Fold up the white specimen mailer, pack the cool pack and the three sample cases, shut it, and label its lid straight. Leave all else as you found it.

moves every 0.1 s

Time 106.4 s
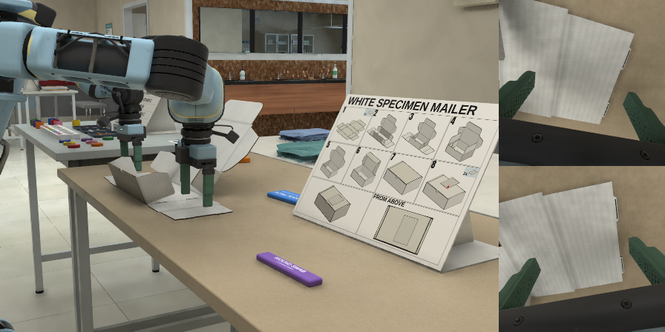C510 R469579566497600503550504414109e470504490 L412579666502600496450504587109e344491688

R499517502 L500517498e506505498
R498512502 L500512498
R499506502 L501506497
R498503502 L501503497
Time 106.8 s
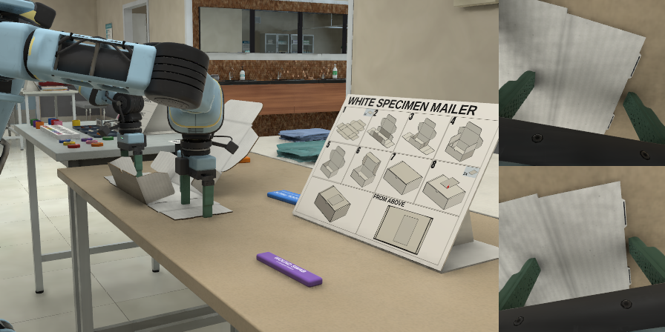C510 R469584567498600503550504414109e470507492 L412584665502600497450504587110e346493687

R498502503 L502502496
R497502504 L503502495
R497502505 L503501494
R496502505 L503501494
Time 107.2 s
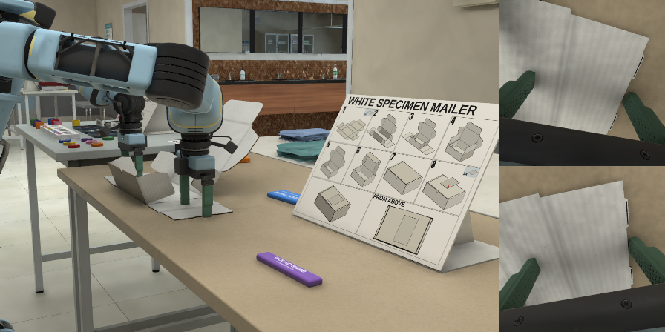C510 R468584568499600502550503413110e470507493 L412584664502600498450503587110e347493687

Re501498501
hold
R497500503 L501500498
R497498503 L501498498
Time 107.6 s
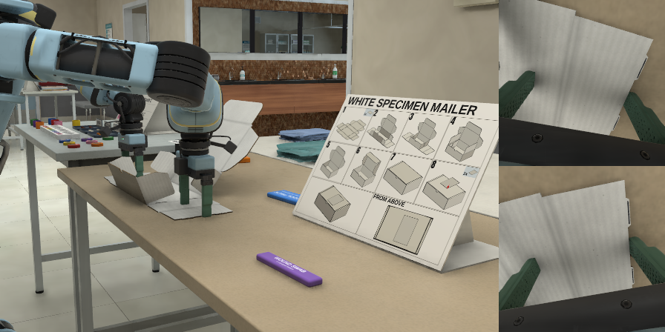C510 R468584568499600502550503413110e470506494 L413584664502600498450503587110e347493687

R497495503 L501495498
R498492503502500501500 L501491497
R498491502 L501490496498500499500
R498490502502500501500 L502491496
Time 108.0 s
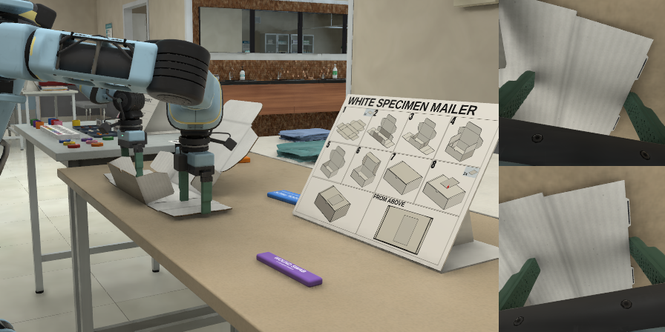C510 R468582568498600503550504413110e470505493 L413581664502600497450504587110e346492687

R498491504 L502492496498500499500
R498491504502500501500 L502492496
R497491504 L502491496498500499500
R497491504502499501500 L502490496498500498500
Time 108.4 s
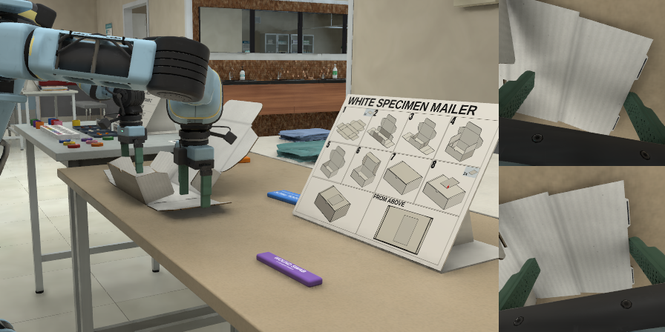C510 R468579568498600504550505413110e470504492 L413579663502600496450505586110e345491688

R497491503502499502500 L502491496
R498491503503500502500 L501492496498500499500
R498491504 L501492496497500499500
R497491505502500501500 L502491496
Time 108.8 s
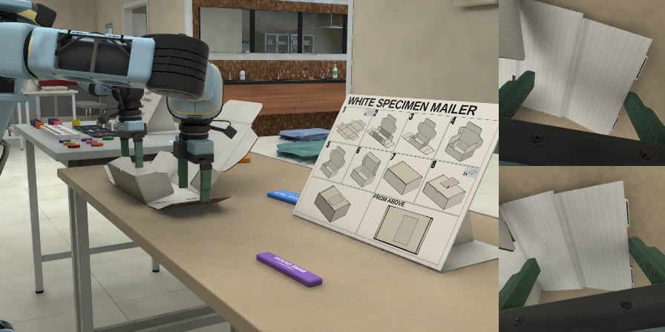C510 R467575569496600506550507414110e470503491 L413574662504600494450507586110e344489688

R497492505502500501500 L502491496498500499500
R498493505503500501500 L503492497498500499500
R498493504 L502494497498500499500
R500495501501500501500 L501495499498500499500
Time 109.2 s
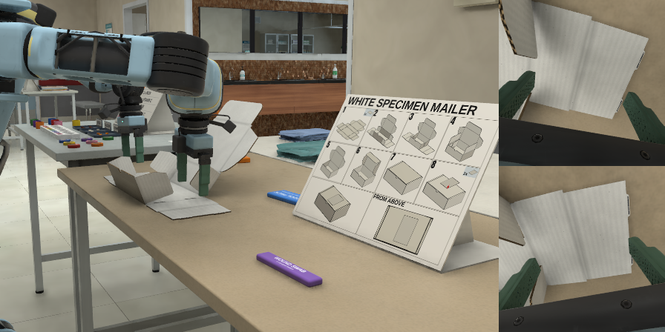C510 R466571571495600509550510414109e470502490 L414571661505600492450509586109e343488688

R500497501
hold
hold
hold
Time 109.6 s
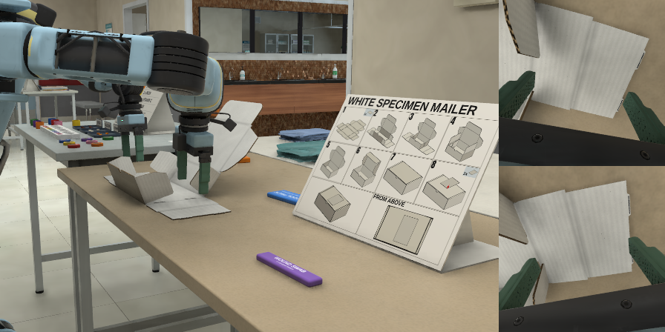C510 R466571571495599509550510414109e470502490 L414571661505599491450511586109e342488688

R499492500500500500487 L499500501
R497484502500500500460 L498501503501500500500
R495477505e501487503 L497503504
R493474508500500500460 L497504505501500501500
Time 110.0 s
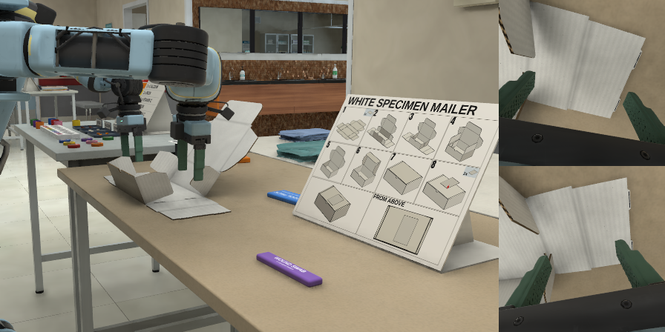C510 R465563572495599509550511414072e470499491 L413571662505600492450510586109e342488689

R492479511500500500467 L497504506501500501500
R490488514501500501461 L498505505501501501500
R489494519 L498505505
R488498524501500501472 L498505504502500501500
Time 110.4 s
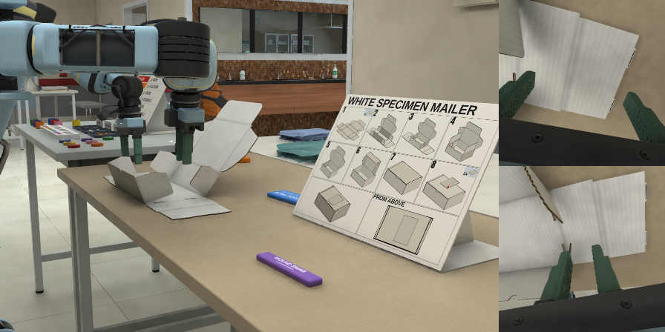C510 R460558580494599510550512414019e471496496 L412573665504600493451508587109e342489689

R487499527 L498505505
R486499528502501501488e501499526 L498504504
R485501527e500499525 L498505503501500500500e502498499
R486503526502500501500e499502525 L499505501502500501500
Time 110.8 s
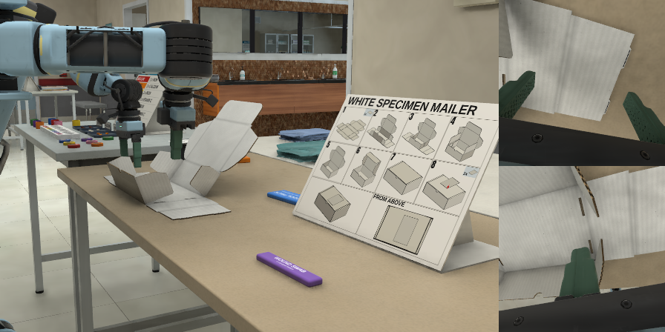C510 R454558592493599512549514414000e471496508 L411575666503600495450506587109e342489689

R486506526 L500505501
R485512525 L499506500
R485515523502500500500 L500505500
R487518519502500501500 L500505500
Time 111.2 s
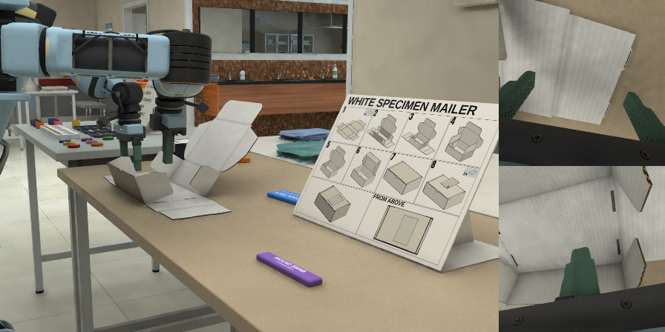C510 R447563602492599514549516414000e470500519 L411578666502600496450505587109e343490688

R492520513 L500506500
R496521508501500500500 L500506500
R498524505 L500505500
R499527504e498511505 L500505500
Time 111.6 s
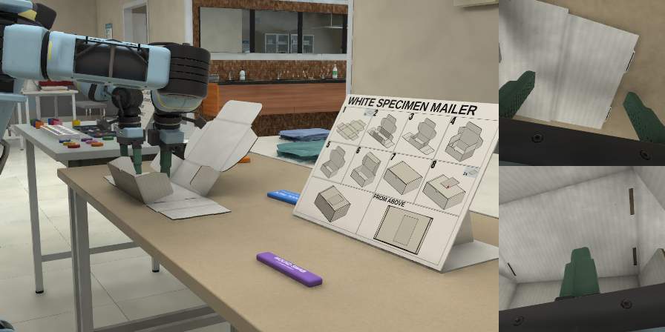C510 R445574606491598515548517414000e468506524 L411580666502600496450505587109e343491688

R499524503 L500506499
R499518501 L500507499
R500513500 L501506499
R500511500 L500506499
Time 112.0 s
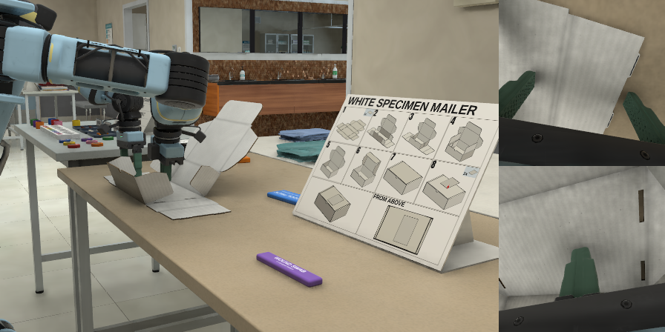C510 R445581606491598515549517414000e468510525 L411583666502600496450505587109e344493688

R500509500 L500505500
R500509500 L501504500
R500510500
R500510501
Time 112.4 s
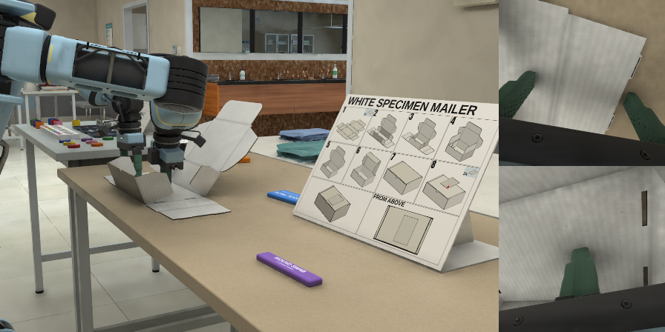C510 R445584606491598515549518414000e467511525 L411584666502600497450504587109e345494688

R500510501 L501502498
L502502497
L503502496
L504502495
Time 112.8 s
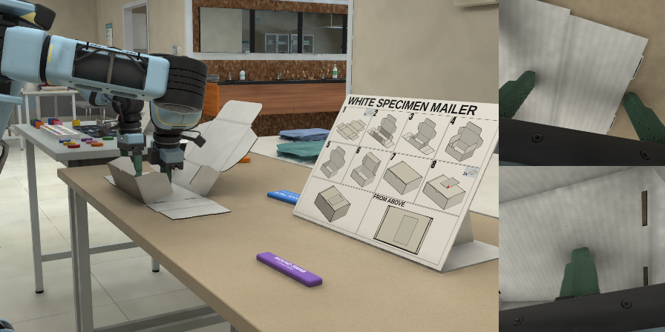C510 R445584606492598515549517414000e467512526 L412584665502600498450503587110e346494688

L504502495
L503502495
hold
L502502497
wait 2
R500510501 L502500497
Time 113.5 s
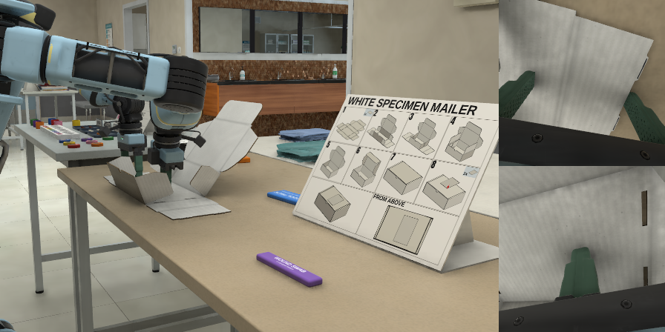C510 R445584606492599515549517414000e467512526 L412584664502600498450503587110e347494687

L502499497
L502497497
L502495497
L502494497
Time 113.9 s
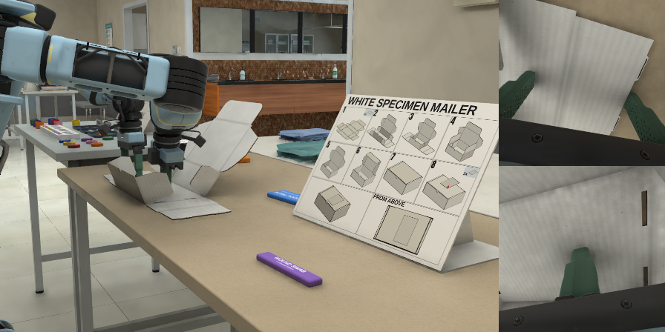C510 R445584606492599515549517414000e467512526 L412583664502600497450503587110e346493687

L502494497
L502494497
L503494497
L503494496
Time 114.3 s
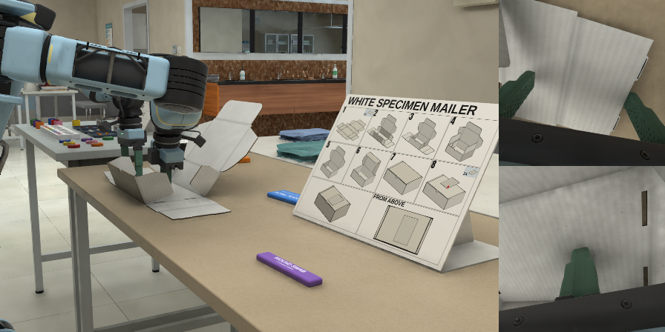C510 R445584606492599515549517414000e467512526 L412580664502600497450503587110e346492688

L503494496
L503495497498500499500
L502497497
L502498497
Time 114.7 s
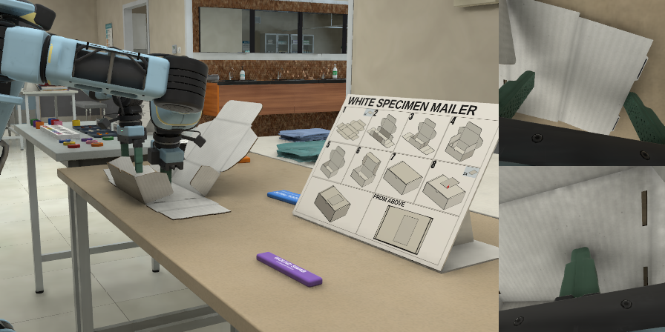C510 R445584606492599515549517414000e467512526 L412578664503600497450504587110e345491688

Le501497499
hold
hold
hold
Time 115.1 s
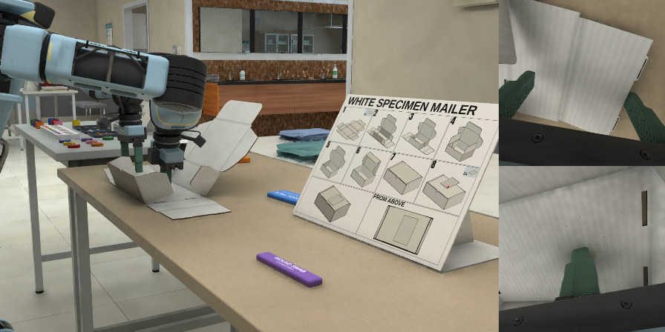C510 R445584606492599515549517414000e467511526 L413578664503600497450504587110e345490687

L502497497
L503493496498500499500
L503489495497500499500
L503487495496500499500
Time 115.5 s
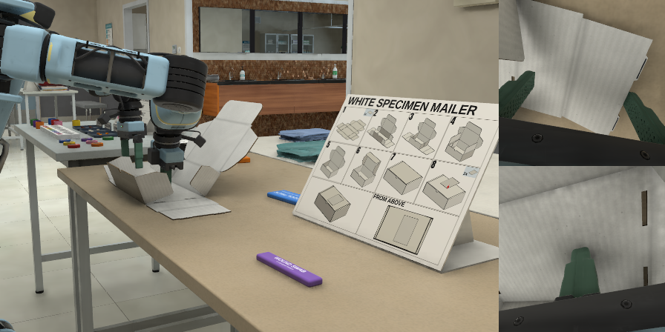C510 R445584606492599515549517414000e467511526 L413574663503600495450506587110e345489688

L504486495496500498500
L504486495
L504486495497500498500
L504486495496500498500
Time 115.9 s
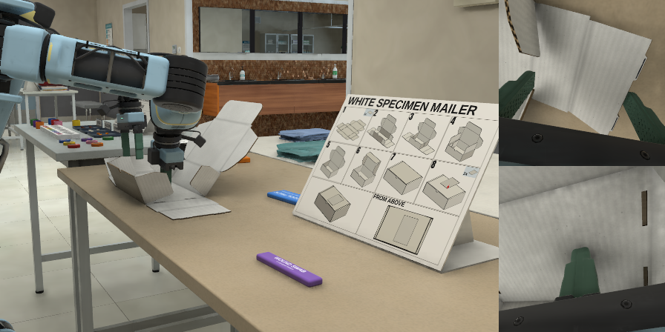C510 R445584606492598515549517414000e467511526 L414568661506599491450510586110e343487688

L504487494
L504487493497501499500
L504486493496501498500
L505486493496500498500
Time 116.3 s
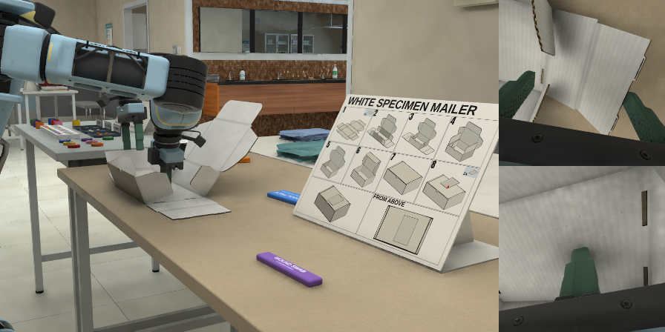C510 R445584606491598515549517414000e467511526 L415562658508599487451515586109e341486688

L505487492496500498500e498493500
L505488492497500498500
L505489492497500498500
L506488492496500498500
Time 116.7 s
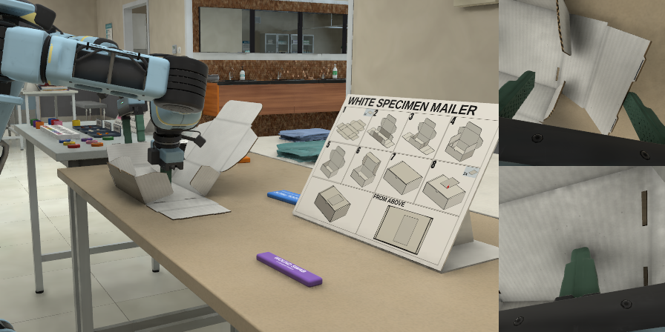C510 R445584606492598515549517414000e467512526 L417556655511598483452521585109e341483688

L506489492496500499500
L506490491496500498500
L507491491496500498500
L506492491496500498500
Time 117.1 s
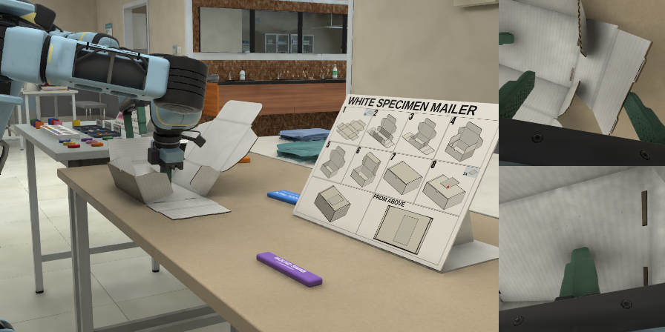C510 R445584606492598515549517414000e467512526 L419552651513596477452526584109e341483688

L507493490496500498500
L507494489496500498500
L508495488496500498500
L509495487496500498500
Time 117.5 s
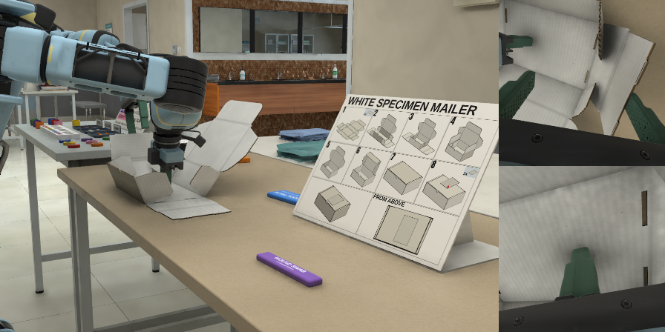C510 R445584606492598515549517414000e467512526 L422549645517595472453533582109e342483688

L509497487497500498500
L509498488497500499500
L509498488497500499500e507498497
L509499488497500498500e507498497
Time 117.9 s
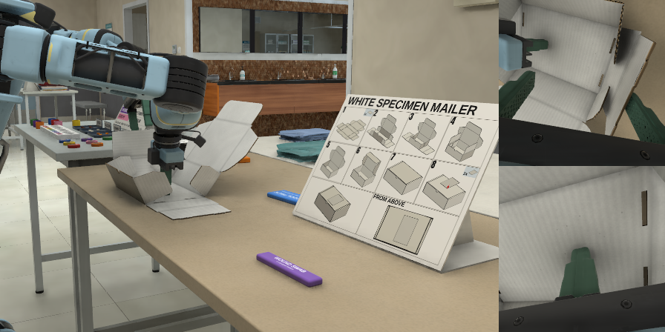C510 R445584606492599515549517414000e467511526 L426547640519593468454537581109e345483687

L508500488497500498500
L507502488497500499500
L508500487497500499500
L508501487498500499500
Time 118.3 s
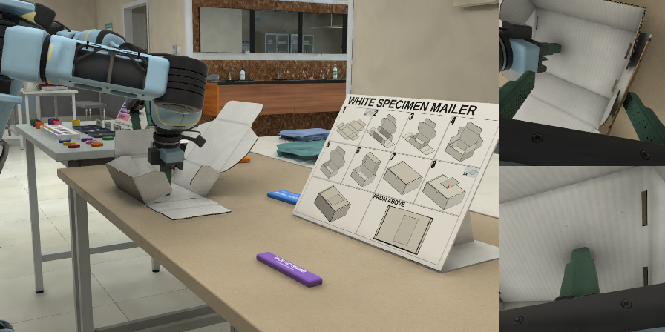C510 R445584606492598515549517414000e467511526 L429547634520591465455541579109e349483686

L509501488498500499500
L509501488
L507502490
L506502494
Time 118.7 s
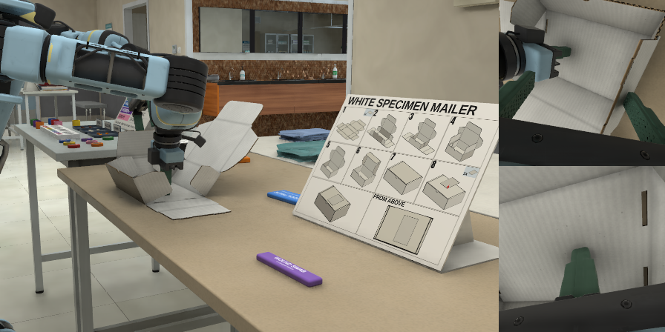C510 R445584606491598515549517414000e467511526 L432547629521591464455542579109e353484684

L504501497
hold
L501501501
hold
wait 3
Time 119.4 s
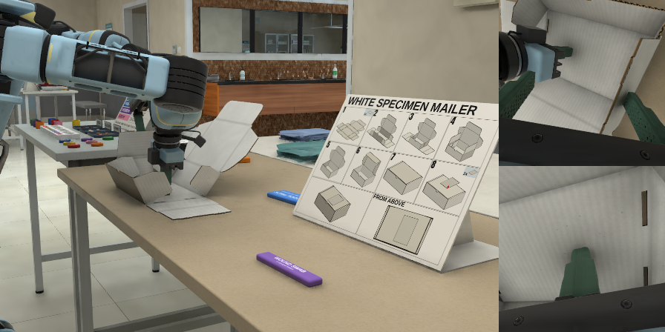C510 R445584606492598515549517414000e467511526 L432547628521591464455542579109e354484683

L502502502
hold
hold
hold
L499500504
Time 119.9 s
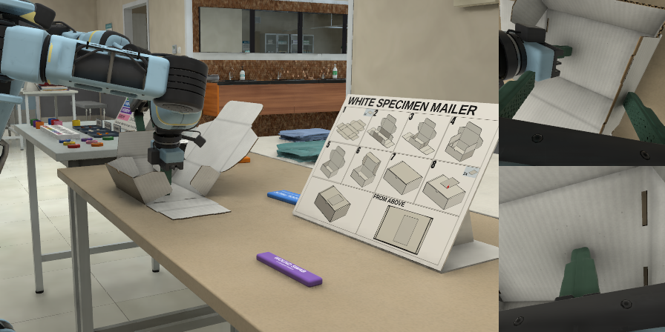C510 R445584606492598515549517414000e467511526 L433548629521591464455542579109e354484683

L497500507501500500500
L495501512502500501500
L493501515502500502500e492495503
L493501517503500502500
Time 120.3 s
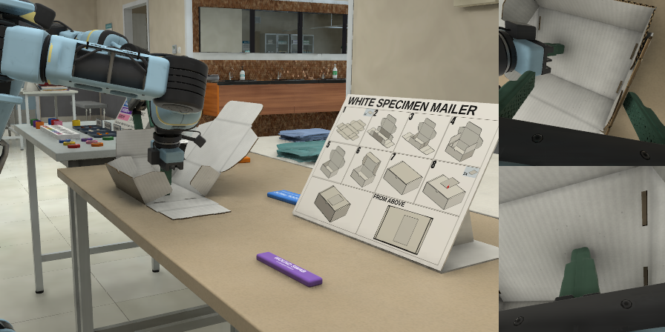C510 R445584606492598515549517414000e467512526 L430547633520592466454539580109e351483685

L493502517504500502500
L492502516504500502500
L492503516504500503500
L493504516505500503500
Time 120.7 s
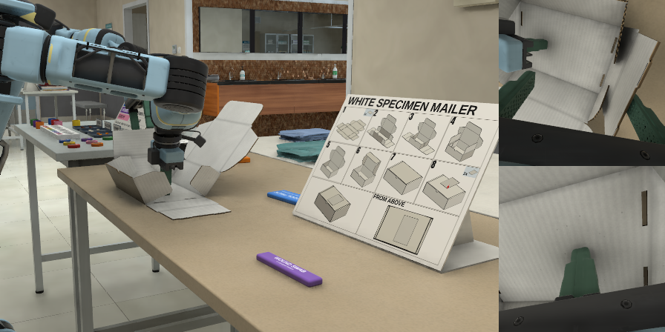C510 R445584606492598515549517414000e467512526 L426548640517594472453533582109e347482686

L493505516505500503500
L493505516505500503500
L493505516505500503500
L494504514504500503500
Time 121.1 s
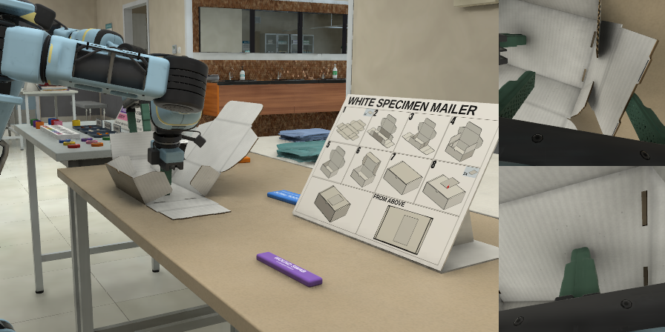C510 R445584606492598515549517414000e467512526 L422550647512597479452524584109e346481686

L496503510503500502500e498495500
L498503506502500501500
hold
L501500501
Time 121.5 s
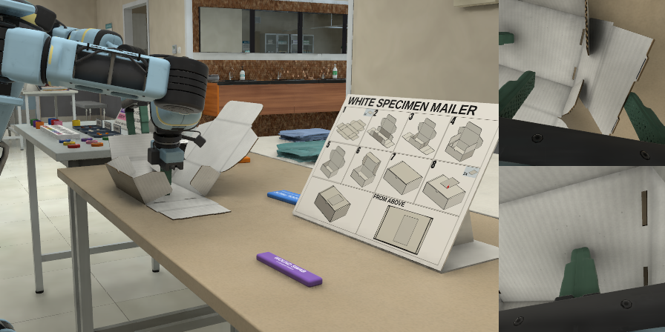C510 R445584606492598515549517414000e467512526 L421551649511598482452521585109e345480686

hold
hold
hold
R500504500 L501499501500497501494
R501497500 L501496501500492502482
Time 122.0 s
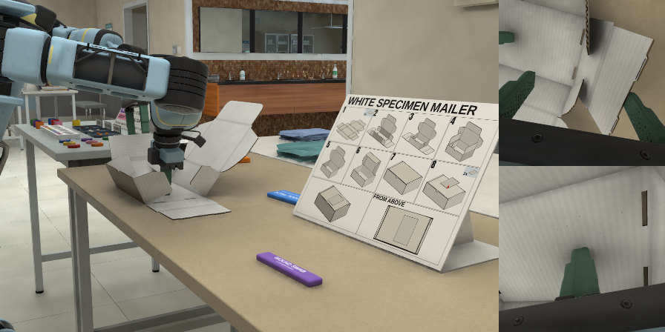C510 R445584606491598515549517414000e467512526 L421550649511598482450521584107e345480686

R500487500e501490498 L501493501500488503500
R500477499e502484497 L500492499500485504486
R500474497 L500494498500484503500
R501477497 L501499497500483503487
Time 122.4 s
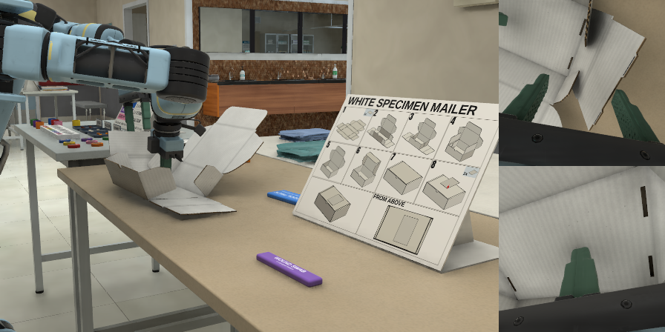C510 R445577606491598515549517414000e468507524 L421547649509598484434518573078e346476685

R502478497 L502501496500483503500
R502480497 L503503495500484503487
R502482496 L504504493499484503500
R503484496500500500514 L505504491499483503487
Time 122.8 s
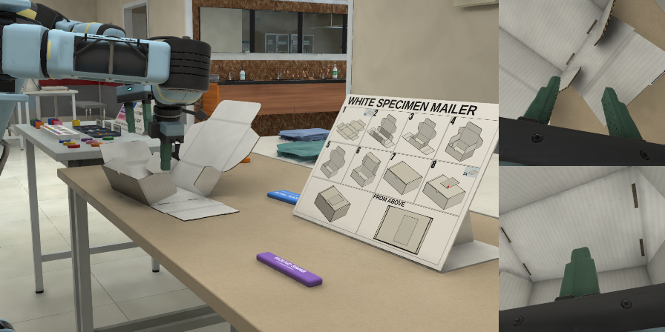C510 R446566604491598515548518414000e469502522 L423548647509599486415515551052e349475684

R505487493499500500506 L505506491499483503500
R506488489498500499508 L505507490499484502488
R508488484498500499500 L506507489499484502500e512496492
R509488481498500499503 L507507488499483503487e514496492
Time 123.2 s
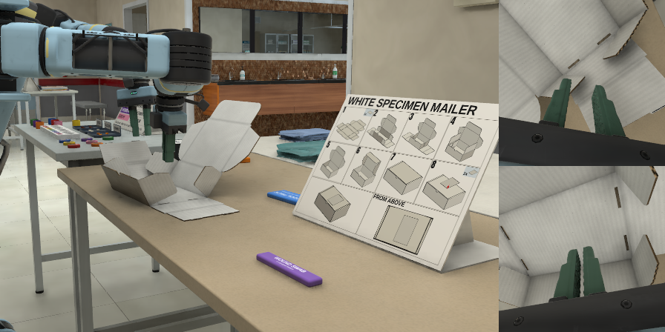C510 R449560600493599513549515414006e470499518 L425551642508599487405512528027e354475681

R511489479498500499500 L507507488500483503500
R513492479497500499505 L506509488500484502486
R513495479 L506509489499483502500
R511497479498500499517 L506509490499483502500
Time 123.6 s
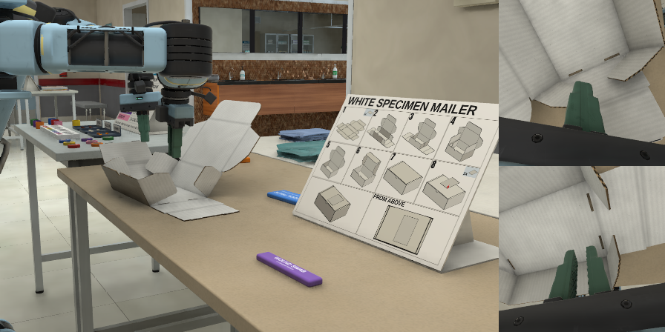C510 R454556590494599510549512414013e471496509 L428554637507599488400508502000e360475678

R512500478498500499500e501495482 L506511489499484502500
R513502478498500499520 L506514489499484502500e513502492
R514502477498500499500 L506518488499483502500e515503490
R514503476498500499519 L507520488499483502500e515507491
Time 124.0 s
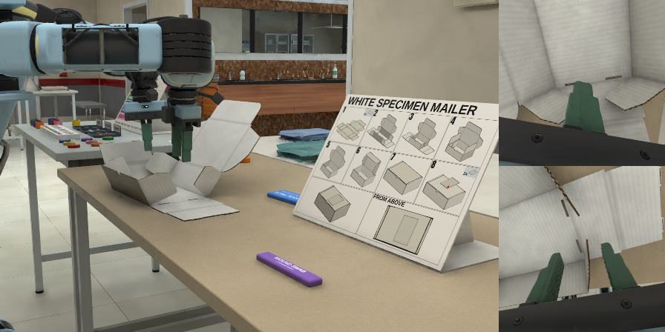C510 R460556580496600508549509413047e471495500 L431560632507599489403504476000e366476674

R513506477498500499500 L505525490498483502500e514511492
R512507478498500499519 L504526492499484502500
R510505482 L504525495499488501500
R507509484498500500513 L501530498499492501500
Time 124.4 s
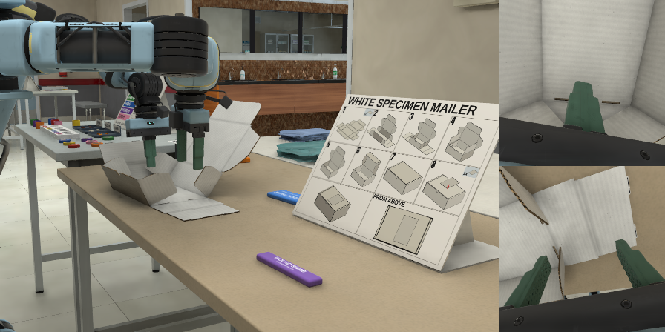C510 R465559571497600505549506413080e470495492 L433572629507599488411500454000e371481671

R506508490 L501524501500496500500
R504511494499500499508 L500519501
R503515496 L500514500
R502519496500500500508 L500511500500500500500
